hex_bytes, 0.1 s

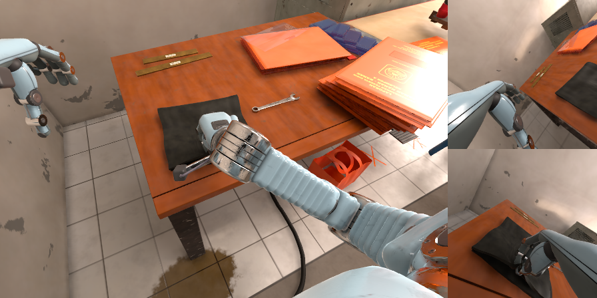R -31 435 344, -1 100 0, -23 0 97, 0, tips 15 77 125, 25 89 126, 6 91 126, -11 90 122, -28 93 106. L -293 254 307, 0 100 0, 13 0 -99, 108, tips 16 -23 126, 25 -155 127, 7 -155 127, -11 -156 122, -28 -156 103. Camera 476, 0 79 62, 100 0 0

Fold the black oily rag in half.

8007E3825800800800FFF800800800800800800800800800800800800800800800800800800800800800000800800800800800800800800800800800800800800800
